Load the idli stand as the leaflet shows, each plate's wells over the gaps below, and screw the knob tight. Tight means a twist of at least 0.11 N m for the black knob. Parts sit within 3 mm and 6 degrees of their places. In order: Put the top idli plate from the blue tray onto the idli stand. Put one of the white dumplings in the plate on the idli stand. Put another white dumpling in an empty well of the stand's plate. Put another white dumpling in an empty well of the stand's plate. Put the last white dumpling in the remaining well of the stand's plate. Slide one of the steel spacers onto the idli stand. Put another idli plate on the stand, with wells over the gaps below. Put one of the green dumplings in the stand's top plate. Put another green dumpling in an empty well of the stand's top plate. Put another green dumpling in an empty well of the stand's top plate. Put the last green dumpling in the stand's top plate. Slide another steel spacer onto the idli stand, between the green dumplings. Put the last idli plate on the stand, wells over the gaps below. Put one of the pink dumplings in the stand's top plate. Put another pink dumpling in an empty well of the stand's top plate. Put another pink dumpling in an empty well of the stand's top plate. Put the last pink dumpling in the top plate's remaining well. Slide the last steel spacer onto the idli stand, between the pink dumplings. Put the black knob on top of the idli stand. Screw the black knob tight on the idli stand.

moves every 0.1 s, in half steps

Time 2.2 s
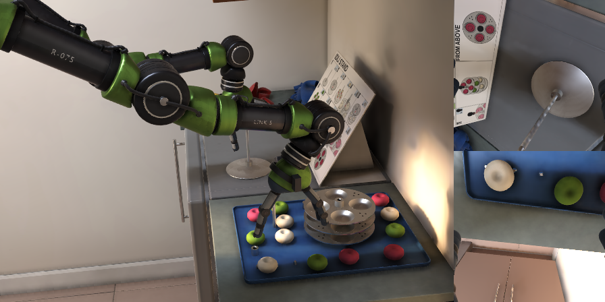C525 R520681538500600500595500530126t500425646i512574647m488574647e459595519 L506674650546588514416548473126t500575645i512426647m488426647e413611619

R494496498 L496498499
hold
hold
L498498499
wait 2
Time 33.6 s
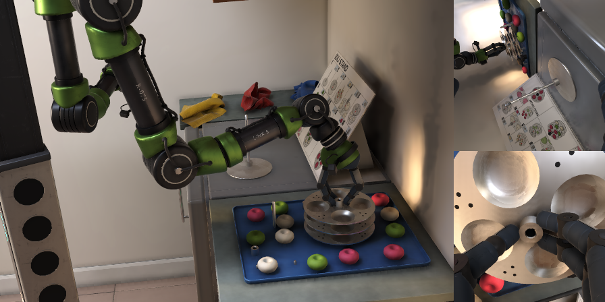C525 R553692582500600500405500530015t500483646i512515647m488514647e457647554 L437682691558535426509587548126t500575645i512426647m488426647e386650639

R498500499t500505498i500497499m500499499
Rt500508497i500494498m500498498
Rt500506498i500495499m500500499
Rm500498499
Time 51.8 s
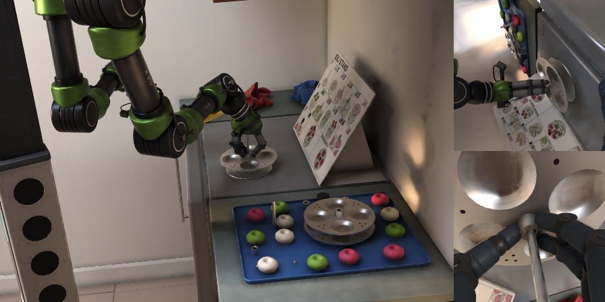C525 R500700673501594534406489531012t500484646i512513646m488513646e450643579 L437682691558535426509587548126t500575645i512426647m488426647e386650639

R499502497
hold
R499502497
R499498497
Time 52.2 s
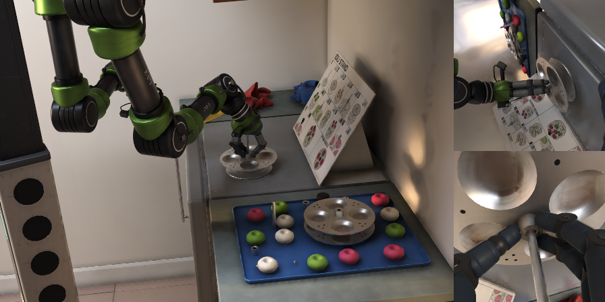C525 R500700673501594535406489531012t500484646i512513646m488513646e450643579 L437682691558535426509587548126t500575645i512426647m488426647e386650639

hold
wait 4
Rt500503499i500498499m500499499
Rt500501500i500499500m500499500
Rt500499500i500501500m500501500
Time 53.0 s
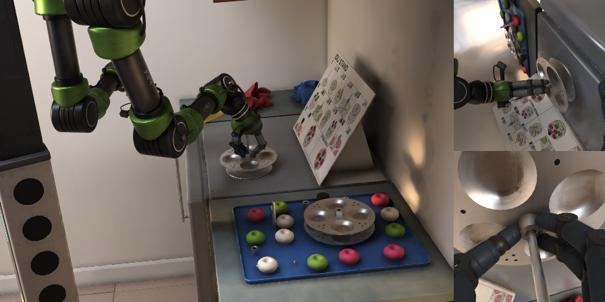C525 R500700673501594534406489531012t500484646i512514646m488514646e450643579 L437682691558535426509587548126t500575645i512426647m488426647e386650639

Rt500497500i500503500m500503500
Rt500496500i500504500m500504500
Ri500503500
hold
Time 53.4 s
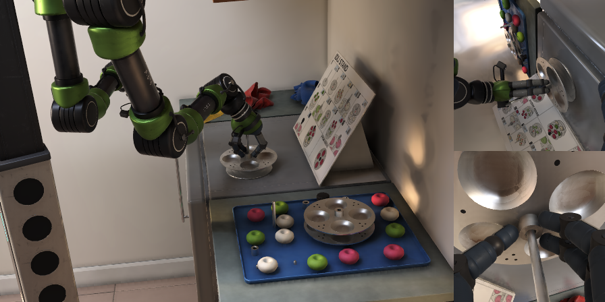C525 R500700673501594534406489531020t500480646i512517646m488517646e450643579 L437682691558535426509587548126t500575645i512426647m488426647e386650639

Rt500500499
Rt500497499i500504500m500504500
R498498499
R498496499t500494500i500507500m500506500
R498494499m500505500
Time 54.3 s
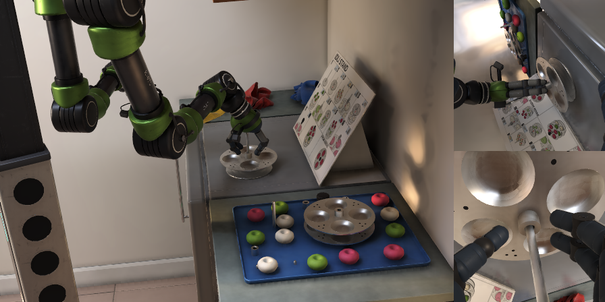C525 R500697672501594535406489531040t500471645i512528647m488528647e450643578 L437682691558535426509587548126t500575645i512426647m488426647e386650639

R491454460497502501500t500494500i500506500m500506500
R486450441495506501500t500495500i500505500m500505500
R485450424492510502500t500495500i500505500m500505500
R486456403492514502500m500504500
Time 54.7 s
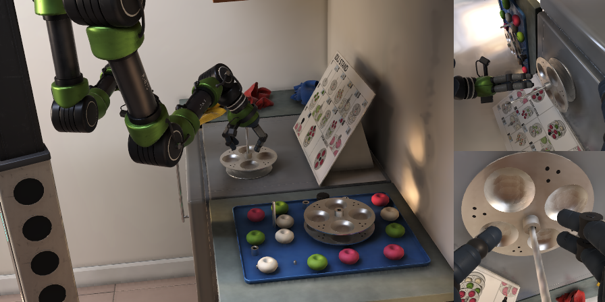C525 R498690663501595532407490534052t500465645i512534647m488534647e448645573 L437682691558535426509587548126t500575645i512426647m488426647e386650639

R492464388489516503500t500497500i500503500m500503500
R498474375489516503500m500502500
R503482367488516504500
R507490362488516504500
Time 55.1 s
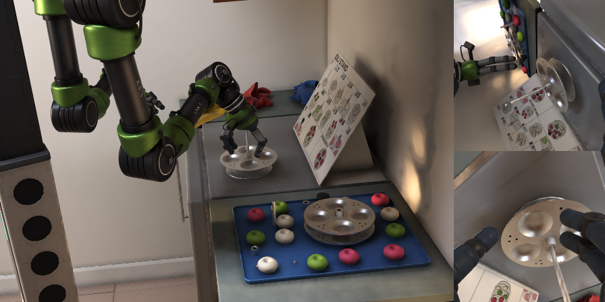C525 R498686644502596527410490543056t500463645i512536646m488536647e444648562 L437682691558535426509587548126t500575645i512426647m488426647e386650639

R512494363488516504500
R513498361489516503500
R513498361487516502500
R512498358487516502500
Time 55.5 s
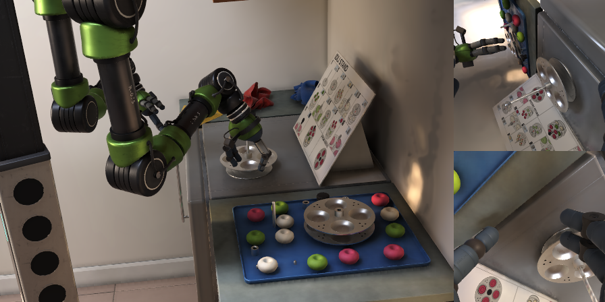C525 R500686622503598521414491551056t500463645i512536646m488536647e440650550 L437682691558535426509587548126t500575645i512426647m488426647e386650639

R513498361487518502500
R513498361489518503500
R512498363489516503500
R511498360489516503500
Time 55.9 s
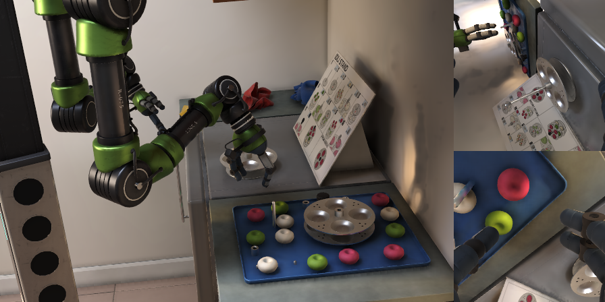C525 R502685601502599515420493559056t500463645i512536646m488536647e433649540 L437682691558535426509587548126t500575645i512426647m488426647e386650639

R511498360486516503500
R512500358486516503500
R512504358486516503500
R513506361487516502500
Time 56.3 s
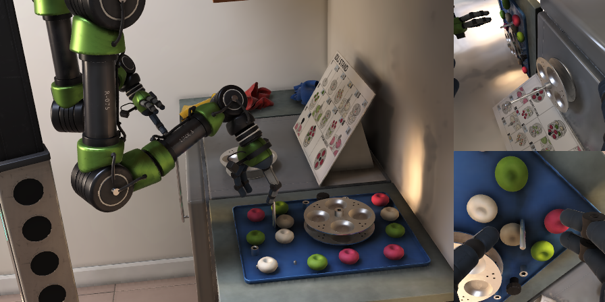C525 R504686579501600509425495566056t500463645i512536646m488536647e424648535 L437682691558535426509587548126t500575645i512426647m488426647e386650639

R513506368488516500500
R511506376490514501500
R509510387490512501500
R509516398490512501500
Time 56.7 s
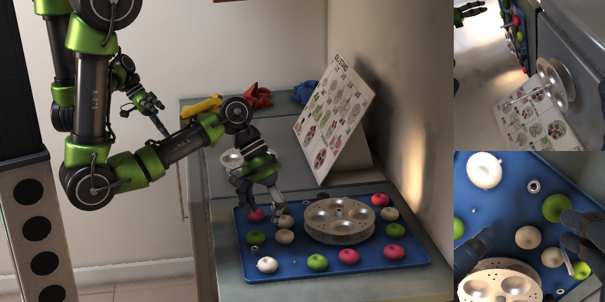C525 R506687560501600504430498572056t500463645i512536646m488536647e416647536 L437682691558535426509587548126t500575645i512426647m488426647e386650639

R508528409492510502500
R506538424493508500500
R504546439
R502554454
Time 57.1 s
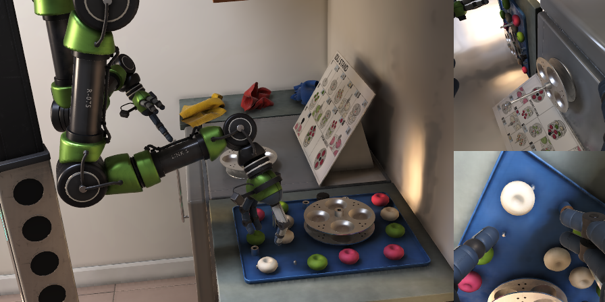C525 R507693548500600500433500574056t500463645i512536646m488536647e413646539 L437682691558535426509587548126t500575645i512426647m488426647e386650639

R501556468
R500554477
R499548486
R499546490
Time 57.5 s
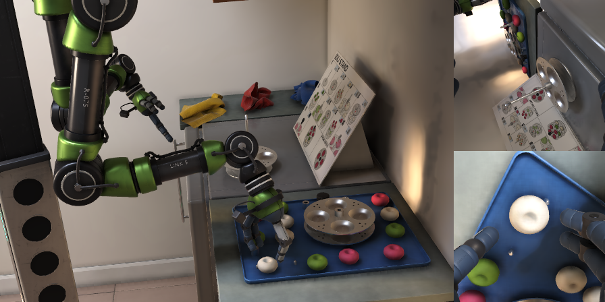C525 R508701544500600500433500574056t500463645i512536646m488536647e411646540 L437682691558535426509587548126t500575645i512426647m488426647e386650639

R499542495
R500538496
R499528497
R499518497
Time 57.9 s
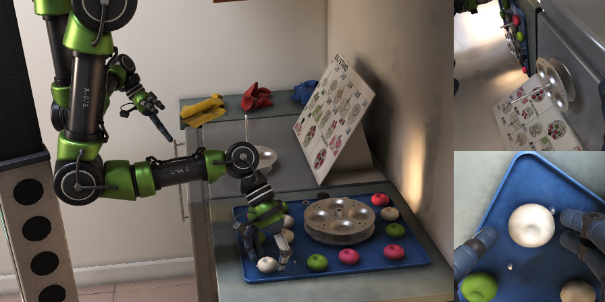C525 R508707544500600500433500574056t500463645i512536646m488536647e411646540 L437682691558535426509587548126t500575645i512426647m488426647e386650639

hold
hold
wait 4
R499500502
hold
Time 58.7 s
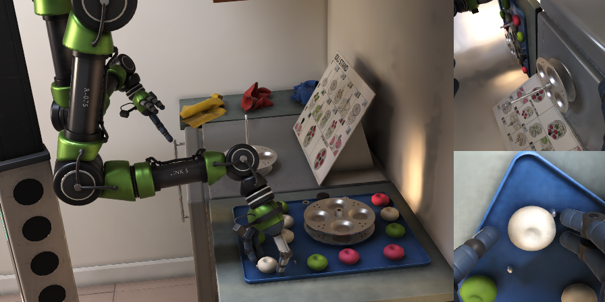C525 R508708544500600500433500574056t500463645i512536646m488536647e411646540 L437682691558535426509587548126t500575645i512426647m488426647e386650639

hold
hold
Rt500502500i500498500m500497500
Rt500505500i500495500m500495500
hold
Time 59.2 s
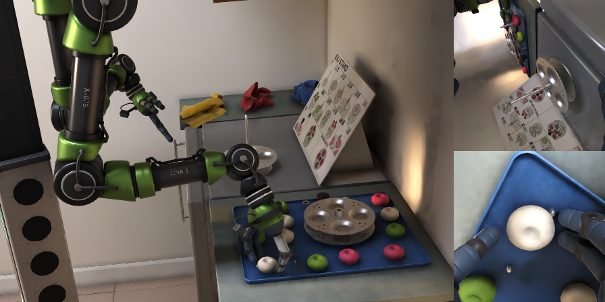C525 R508708544500600500433500574051t500465645i512534647m488533647e411646540 L437682691558535426509587548126t500575645i512426647m488426647e386650639

Rt500505500i500495500m500495500
Rt500505500i500495500m500495500
Rt500505500i500495500m500495500
Rt500505500i500495500m500495500
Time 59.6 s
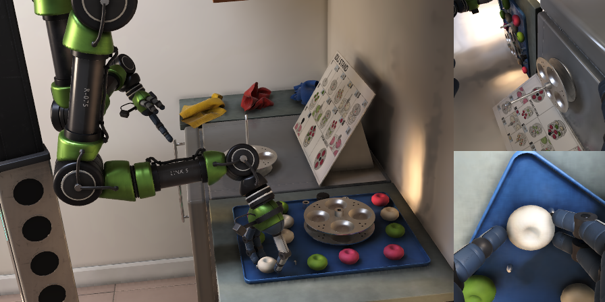C525 R508708544500600500433500574040t500471645i512528647m488528647e411646540 L437682691558535426509587548126t500575645i512426647m488426647e386650639

Rt500505500i500495500m500495500
Rt500499500i500499500m500495500
Rt500501500i500499500m500499500
Rt500504499i500497499m500498499
Rt500506499
Rm500498499
Ri500497499m500497499
hold
Ri500496499
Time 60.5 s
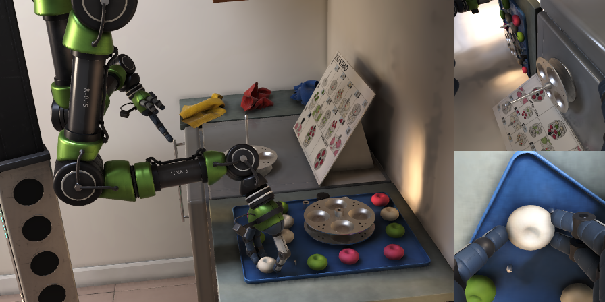C525 R508708544500600500433500574037t500472646i512527646m488526646e411646540 L437682691558535426509587548126t500575645i512426647m488426647e386650639

R500496500
R500494500
R500488500
R498484499
R498478499
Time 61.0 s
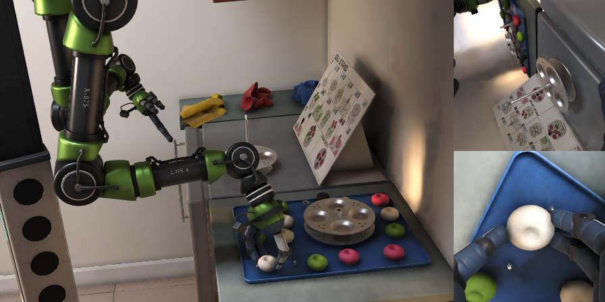C525 R508706544500600500433500574037t500472646i512527646m488526646e411646540 L437682691558535426509587548126t500575645i512426647m488426647e386650639

R498472499
R500470500
R500472500
R500478500
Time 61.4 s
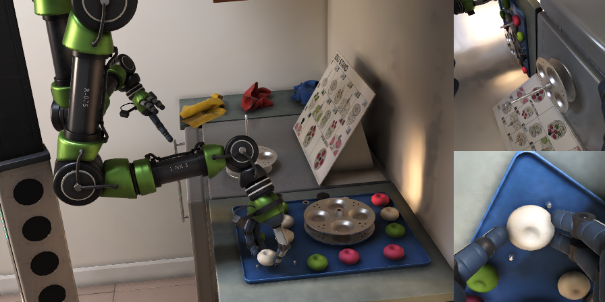C525 R508702544500600500433500574037t500472646i512527646m488526646e411646540 L437682691558535426509587548126t500575645i512426647m488426647e386650639

R499482497
hold
hold
hold
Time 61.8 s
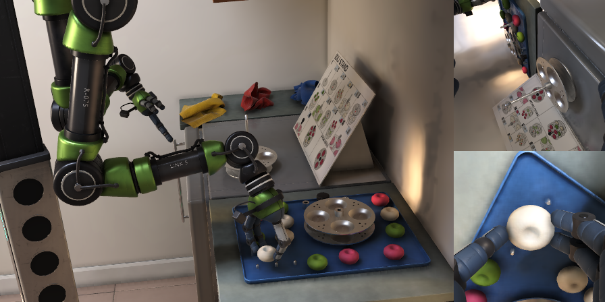C525 R508700544500600500433500574037t500472646i512527646m488526646e411646540 L437682691558535426509587548126t500575645i512426647m488426647e386650639

hold
R501492503
R501484510
R504470521
R506460534
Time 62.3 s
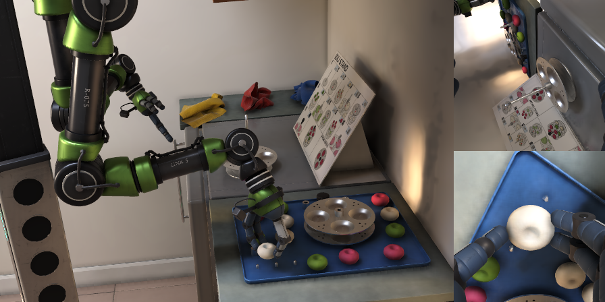C525 R508698545500600500433500574037t500472646i512527646m488526646e412646540 L437682691558535426509587548126t500575645i512426647m488426647e386650639

R509450552
R512442570
R514442590
R515448607
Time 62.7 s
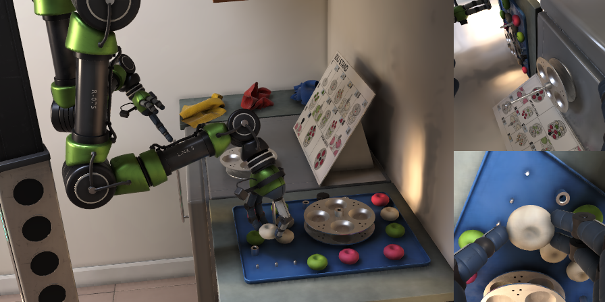C525 R510690555501600499433501574037t500472646i512527646m488526646e418647538 L437682691558535426509587548126t500575645i512426647m488426647e386650639

R515464619502502501500
R513478627
R512490628
R511498630
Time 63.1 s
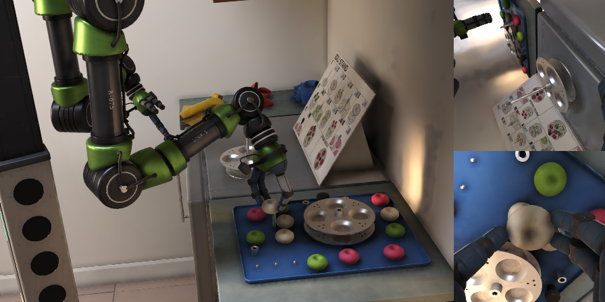C525 R512686574501600500434501575037t500472646i512527646m488526646e430649541 L437682691558535426509587548126t500575645i512426647m488426647e386650639

R512502628
R514502629
R514504629502502501500
R516504633
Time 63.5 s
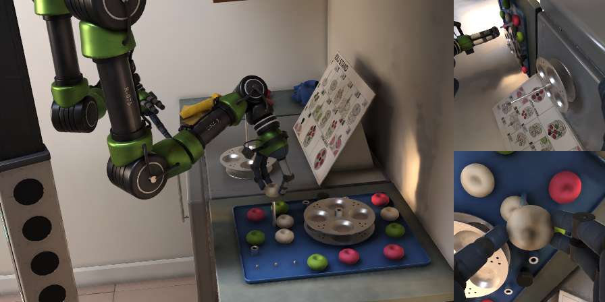C525 R515686594500600500434501575037t500472646i512527646m488526646e442649550 L437682691558535426509587548126t500575645i512426647m488426647e386650639

R518506634
R518504634
R516504633
R515504632
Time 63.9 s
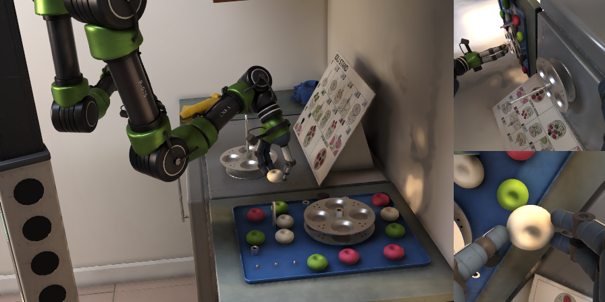C525 R518687616500600499435500576037t500472646i512527646m488526646e452647563 L437682691558535426509587548126t500575645i512426647m488426647e386650639

R512502633
R510502632
R508502628
R506504622502502501500
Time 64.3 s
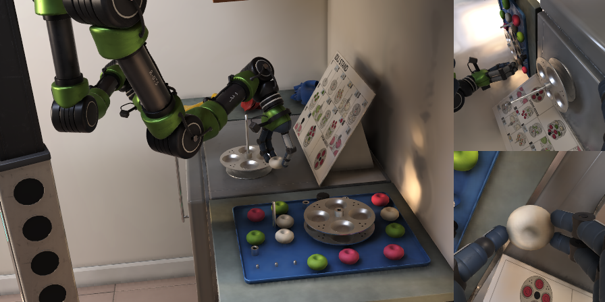C525 R520688636500600499435500576037t500472646i512527646m488526646e460641579 L437682691558535426509587548126t500575645i512426647m488426647e386650639

R503506611
R502506602
R498506594
R494508587
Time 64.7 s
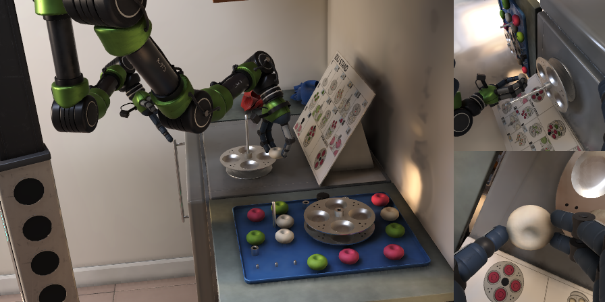C525 R520690654499600499435500576037t500472646i512527646m488526646e465632593 L437682691558535426509587548126t500575645i512426647m488426647e386650639

R486512582
R478516576
R473518565
R470520554
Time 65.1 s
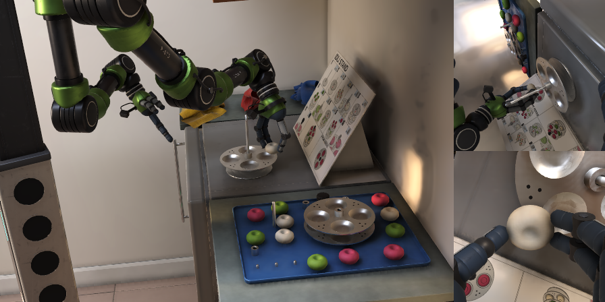C525 R518692667499600500435500576037t500472646i512527646m488526646e467623604 L437682691558535426509587548126t500575645i512426647m488426647e386650639

R473520542
R476522532
R481522521
R486522512
